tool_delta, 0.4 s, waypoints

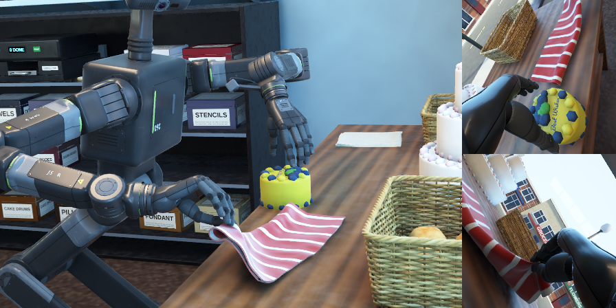R -32 422 1244, 73 58 -35, 68 -67 30, 0, tips 15 42 124, 22 52 126, 3 49 126, -13 47 122, -27 49 109. L 101 404 1638, 0 100 1, -38 0 92, 96, tips 15 13 123, 21 -105 124, 4 -107 125, -13 -107 122, -28 -104 102. Camera 1315, -1 23 97, 100 6 0

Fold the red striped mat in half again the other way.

R514530490495498465501t507545471i495471485m502486492r500500500l500500500 L500500500t500500500i500499500m500500500r500500500l500500500
